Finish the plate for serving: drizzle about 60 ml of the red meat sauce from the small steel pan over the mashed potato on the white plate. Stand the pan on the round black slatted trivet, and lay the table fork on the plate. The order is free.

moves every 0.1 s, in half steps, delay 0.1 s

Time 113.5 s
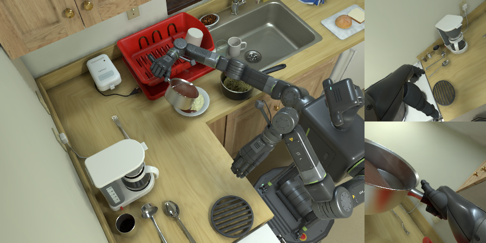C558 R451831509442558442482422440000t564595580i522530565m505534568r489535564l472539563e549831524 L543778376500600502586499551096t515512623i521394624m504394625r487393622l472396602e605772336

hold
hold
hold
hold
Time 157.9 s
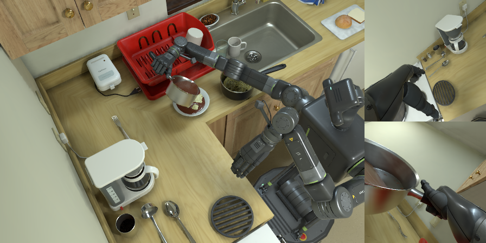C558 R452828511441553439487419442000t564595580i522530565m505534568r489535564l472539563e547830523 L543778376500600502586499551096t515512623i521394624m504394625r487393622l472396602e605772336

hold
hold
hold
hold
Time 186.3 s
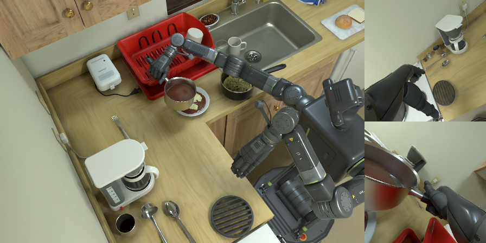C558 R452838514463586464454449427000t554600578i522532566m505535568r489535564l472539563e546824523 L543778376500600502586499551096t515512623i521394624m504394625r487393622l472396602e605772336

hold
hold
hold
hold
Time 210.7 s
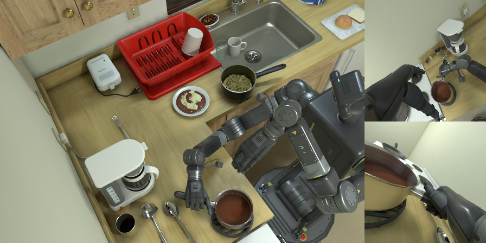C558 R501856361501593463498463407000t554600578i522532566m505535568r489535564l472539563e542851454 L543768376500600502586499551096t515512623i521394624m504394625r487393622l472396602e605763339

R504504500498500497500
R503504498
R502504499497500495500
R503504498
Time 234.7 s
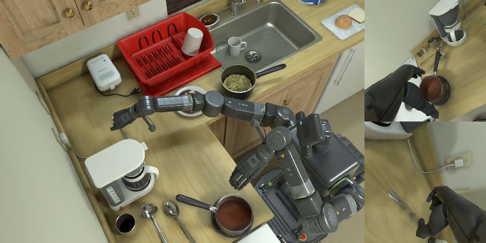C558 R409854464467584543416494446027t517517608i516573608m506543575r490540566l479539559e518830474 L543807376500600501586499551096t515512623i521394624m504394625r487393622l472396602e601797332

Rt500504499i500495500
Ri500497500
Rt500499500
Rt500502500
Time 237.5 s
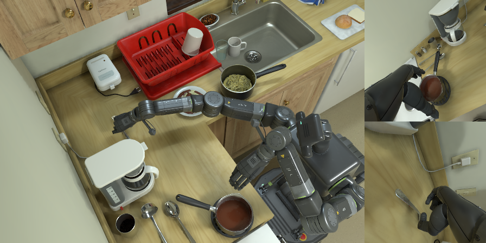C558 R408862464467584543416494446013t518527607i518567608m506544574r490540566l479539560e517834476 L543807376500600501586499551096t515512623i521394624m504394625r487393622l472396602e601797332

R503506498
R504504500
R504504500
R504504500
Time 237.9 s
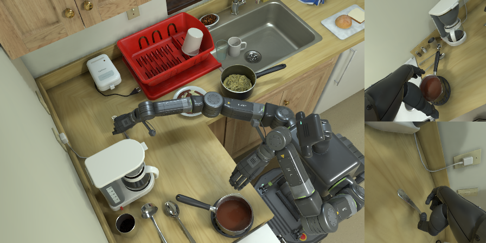C558 R408864464467584543416494446013t518527607i518567608m506544574r490540566l479539560e517835476 L543807376500600501586499551096t515512623i521394624m504394625r487393622l472396602e601797332

R503502498
R503502498
hold
R504498500501502502500
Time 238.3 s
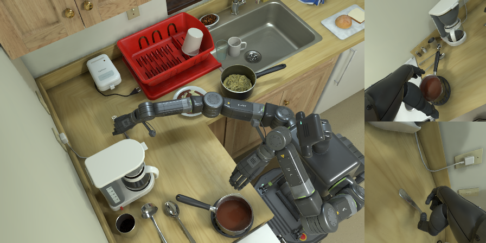C558 R408865464467584543416494446013t518527607i518567608m506544574r490540566l479539560e517835476 L543807376500600501586499551096t515512623i521394624m504394625r487393622l472396602e601797332

hold
hold
hold
hold
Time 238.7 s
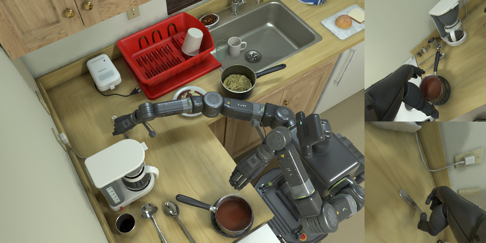C558 R408865464467584543415493447013t518527607i518567608m506544574r490540566l479539560e517835477 L543807376500600501586499551096t515512623i521394624m504394625r487393622l472396602e601797332

hold
hold
hold
R506498499
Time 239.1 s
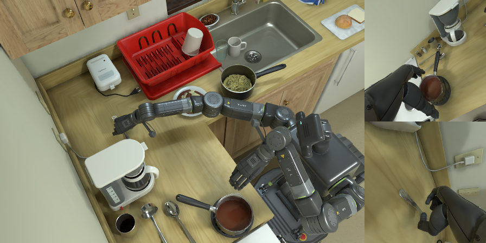C558 R408865464467584543415493447013t518527607i518567608m506544574r490540566l479539560e517835477 L543807376500600501586499551096t515512623i521394624m504394625r487393622l472396602e601797332

R506500499
R505504501
R504506502
R504508502
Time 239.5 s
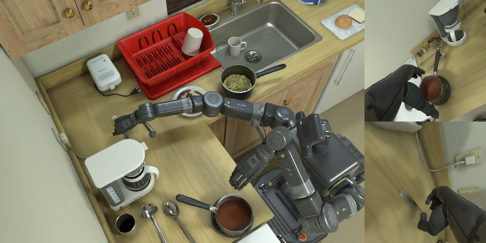C558 R408866464467584543415493447013t518527607i518567608m506544574r490540566l479539560e517836478 L543807376500600501586499551096t515512623i521394624m504394625r487393622l472396602e601797332

R505508501
R505506501
R505506501
R504508502
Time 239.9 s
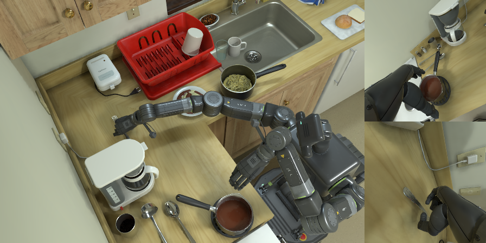C558 R408868464466584543415493447013t518527607i518567608m506544574r490540566l479539560e517837479 L543807376500600501586499551096t515512623i521394624m504394625r487393622l472396602e601797332

R503508501
R503506501
R503504501
R503502501
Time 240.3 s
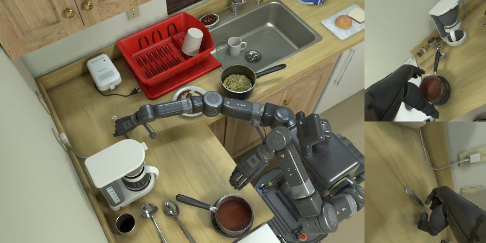C558 R408870465467584543415493447013t518527607i518567608m506544574r490540566l479539560e517838479 L543807376500600501586499551096t515512623i521394624m504394625r487393622l472396602e601797332

R504500500
hold
R504498500
R504500500
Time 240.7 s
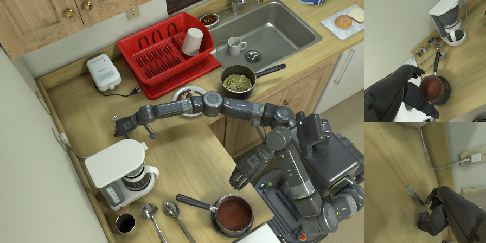C558 R408871465467584543415493447013t518527607i518567608m506544574r490540566l479539560e517838479 L543807376500600501586499551096t515512623i521394624m504394625r487393622l472396602e601797332

hold
R504500500
hold
R504500500
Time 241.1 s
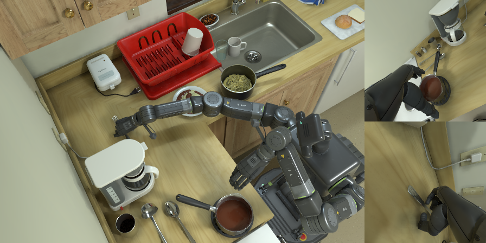C558 R408872465466584543415493447013t517527606i518567608m506544574r490540566l479539560e517839479 L543807376500600501586499551096t515512623i521394624m504394625r487393622l472396602e601797332

hold
R504496500
hold
hold
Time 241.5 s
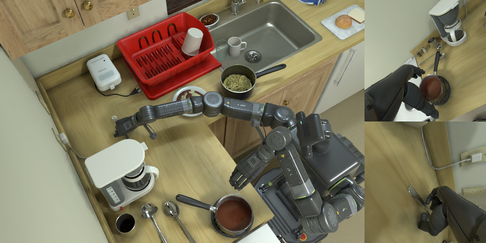C558 R408872465467584543415494447013t517528606i518567608m506544574r490540566l479539560e517839479 L543807376500600501586499551096t515512623i521394624m504394625r487393622l472396602e601797332

hold
hold
hold
R502498499i500499500
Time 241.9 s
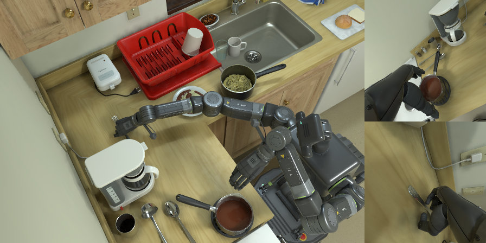C558 R408872465467584543415494447013t517528606i518567608m506544574r490540566l479539560e517839479 L543807376500600501586499551096t515512623i521394624m504394625r487393622l472396602e601797332

Rt501501500
R502498496t500504499i500496499m500500498r500500498l500500498
R501498497t501506498i501495498m500500497r500500497l501500497
R501496497t501506498i501495498m500500497r500500497
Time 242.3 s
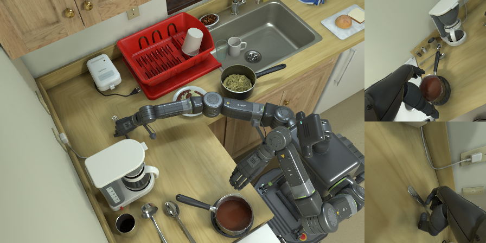C558 R408872465467584543415494447012t517528606i518565608m506544574r490540565l478539560e517839479 L543807376500600501586499551096t515512623i521394624m504394625r487393622l472396602e601797332

Rm500500497r500500497l501501497
Rt500503500i500498500m500500497r500500497
R504496500t500500501m500500497r500500497l500500498
Rt500500502i500498502m500500505r500500505l500499504
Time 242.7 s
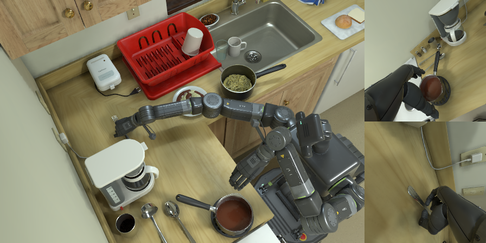C558 R407872465467584543415493447003t518534604i519561606m506544570r490540562l479540556e517839478 L543807376500600501586499551096t515512623i521394624m504394625r487393622l472396602e601797332

Rt500502502i500497502
Rt500503501i500497501m500500505
Rt500503500i500495500
Rt500503500i501495500
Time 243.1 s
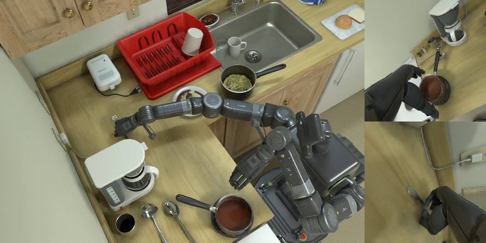C558 R407872465466584543415493447000t518536607i519558608m506544574r490540566l479539560e517839478 L543807376500600501586499551096t515512623i521394624m504394625r487393622l472396602e601797332

Rt500500499i500498499r500500499
Rt500502498i500497498m500500498r500500498l500500498
Rt501505497i501495497m500500497r500500497l501500497
Rt500503499i500497499m500500497r500500497
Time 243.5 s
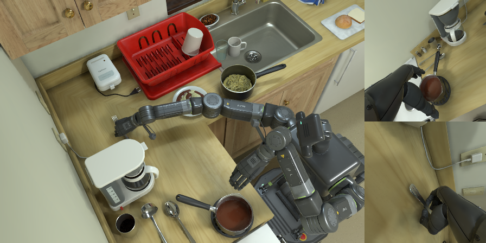C558 R407872465467584543415493447000t518538605i519555607m506544573r490540565l479539559e517839477 L543807376500600501586499551096t515512623i521394624m504394625r487393622l472396602e601797332

Rt500501500i500499500m500500497r500500497l501500497
Rm500500497r500500497
Ri500499500m500500497r500501498l500501498
Rt500501500
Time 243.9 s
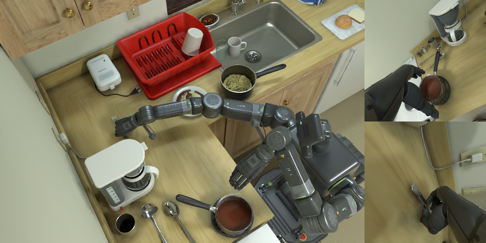C558 R407872465467584543415493447000t518539605i519553607m506544569r490540561l479539555e517839478 L543807376500600501586499551096t515512623i521394624m504394625r487393622l472396602e601797332

hold
hold
hold
hold
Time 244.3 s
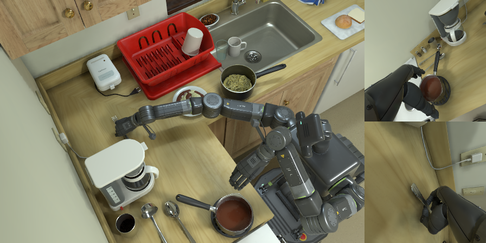C558 R407872465467584543415493447000t518539605i519552607m506544568r490541561l479540555e517839478 L543807376500600501586499551096t515512623i521394624m504394625r487393622l472396602e601797332

hold
hold
hold
hold
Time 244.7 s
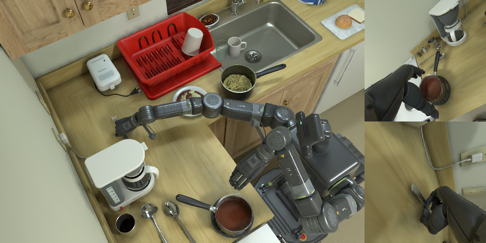C558 R407872465467584543415493447000t518539605i519552607m506544568r490541561l479540555e517839478 L543807376500600501586499551096t515512623i521394624m504394625r487393622l472396602e601797332

hold
hold
hold
hold
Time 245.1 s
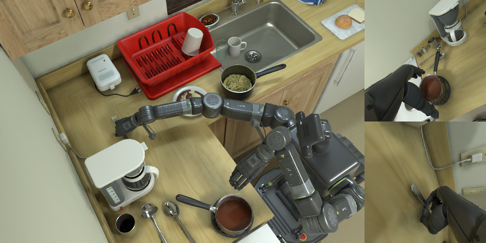C558 R407872465467584543415493447000t518539605i519552607m506544568r490541561l479540555e517839478 L543807376500600501586499551096t515512623i521394624m504394625r487393622l472396602e601797332

hold
hold
Rm500500501
Rt500499500i500502500m500500502r500500502l500500502
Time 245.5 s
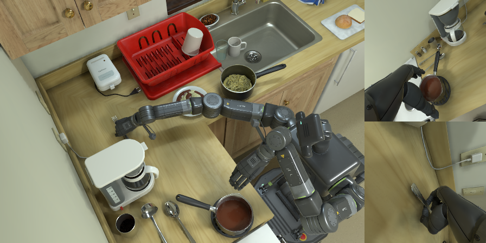C558 R407872465467584543415493447000t518539605i519552607m506544568r490541561l479540555e517839478 L543807376500600501586499551096t515512623i521394624m504394625r487393622l472396602e601797332

Rt500498501i500504501m500500505r499501503
Rt500497501i499505501m500500505r499500504
Rm500499503r500500502l500500502
Ri499503500m500500502r500500502
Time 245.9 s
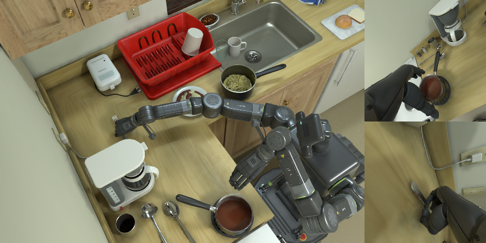C558 R407872465467584543415493447000t518537606i519556608m506543573r490541564l479540557e517839478 L543807376500600501586499551096t515512623i521394624m504394625r487393622l472396602e601797332

Rt500496500i500504499r500500502l500500502
Ri500503500
hold
Rl500499501
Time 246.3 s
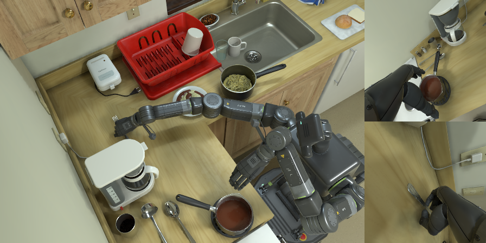C558 R407872465467584543415493447003t518534606i518560608m506543574r490541566l478540559e517839478 L543807376500600501586499551096t515512623i521394624m504394625r487393622l472396602e601797332

Rt500497501i499503500
Rl501499501
Rt500497501
R504496500t500498500
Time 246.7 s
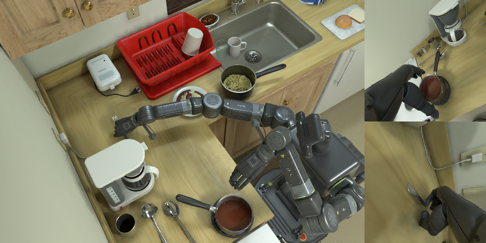C558 R407872465466584543415493447006t517532606i518563608m506544574r490541566l478539560e517839478 L543807376500600501586499551096t515512623i521394624m504394625r487393622l472396602e601797332

Rt500494501i500503500
Rt500494500
hold
Rt500497500
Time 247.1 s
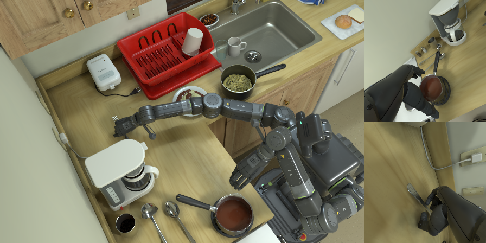C558 R407872465467584543415493447013t517526606i518566608m506543574r490541566l479539560e517839477 L543807376500600501586499551096t515512623i521394624m504394625r487393622l472396602e601797332

Rt500496500i500503500
hold
R504496500
Rt500499500
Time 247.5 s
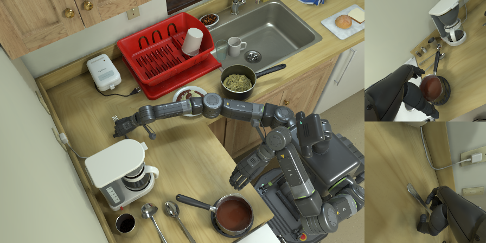C558 R407872465467584543415493447018t517523606i518568608m506543574r490541566l479539560e517839477 L543807376500600501586499551096t515512623i521394624m504394625r487393622l472396602e601797332

Rt500501500
hold
R504494500t500502500
R504490500t500502500
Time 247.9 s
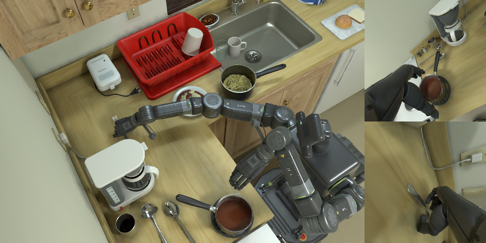C558 R407872465467584543415494447018t517523606i518569608m506543574r490541566l479539560e517839477 L543807376500600501586499551096t515512623i521394624m504394625r487393622l472396602e601797332

R506484499499500498500
R509478495
R509472495498498497500
R510470497
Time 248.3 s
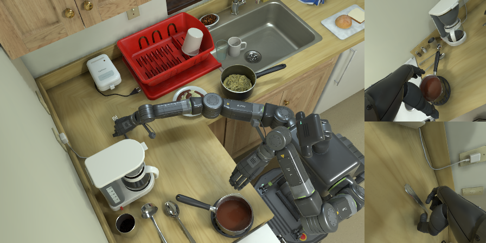C558 R408869464467584543415494447016t517525606i518569608m506543574r490541566l479539560e517837476 L543807376500600501586499551096t515512623i521394624m504394625r487393622l472396602e601797332

R510468497498500497500
R511468496
R510468494500500496500
R510472497
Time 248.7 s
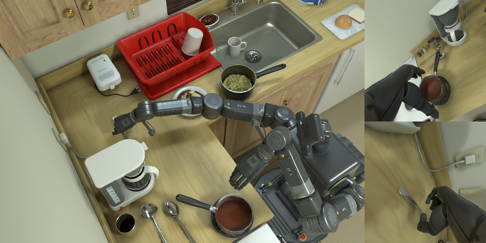C558 R409863464469586542416495447016t517525606i518569608m506543574r490541566l479539560e517834472 L543807376500600501586499551096t515512623i521394624m504394625r487393622l472396602e601797332

R508476498
R507482500500500500500
R508490498499500498500
R506494499
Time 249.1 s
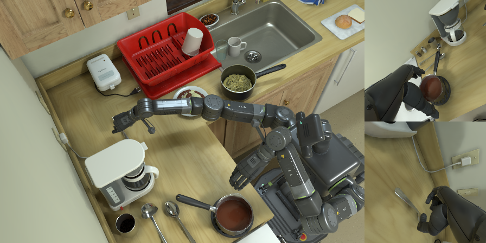C558 R409859463470586541416497446016t517525606i518569608m506543574r490541566l479539560e517832470 L543807376500600501586499551096t515512623i521394624m504394625r487393622l472396602e601797332

hold
hold
hold
hold
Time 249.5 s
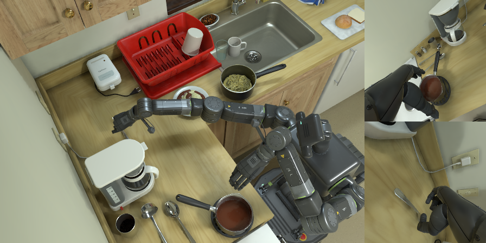C558 R409859463471586541416497446016t517525606i518569608m506543574r490541566l479539560e517832467 L543807376500600501586499551096t515512623i521394624m504394625r487393622l472396602e601797332

hold
Rt500500502i499501502
Rt501495508i498508510
Rt502481516i497522516
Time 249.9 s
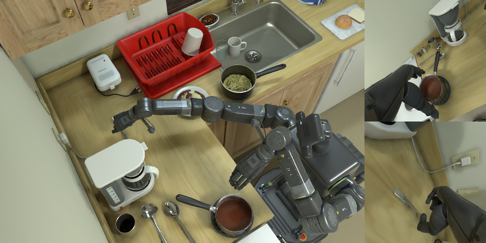C558 R409859463471586541416497446017t517525607i517570609m506543574r490541566l479539560e517832467 L543807376500600501586499551096t515512623i521394624m504394625r487393622l472396602e601797332

Rt498469515i498529513
Rt498469509i500524506
Rt499481502
Rt499493500i501506499
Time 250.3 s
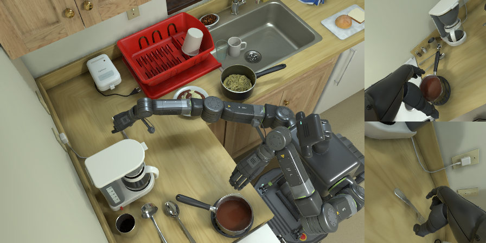C558 R409859463471586541416497446065t516493624i515602625m506543574r490541566l479539560e517832467 L543807376500600501586499551096t515512623i521394624m504394625r487393622l472396602e601797332

Rt498497499
Rt498499499
Rt499505501i500494501
Rt500512501i500488501
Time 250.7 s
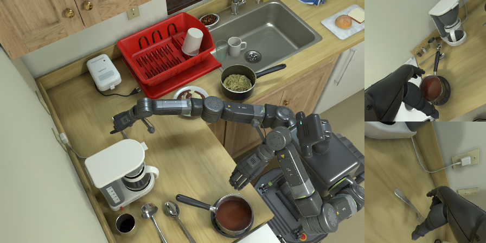C558 R409859463471586541416497447071t515488623i515605624m506543574r490541566l479539560e517832467 L543807376500600501586499551096t515512623i521394624m504394625r487393622l472396602e601797332

R506498499t500515502i499488501
Ri500492499
Rt500505499i500492499
Rt500502498i500489500
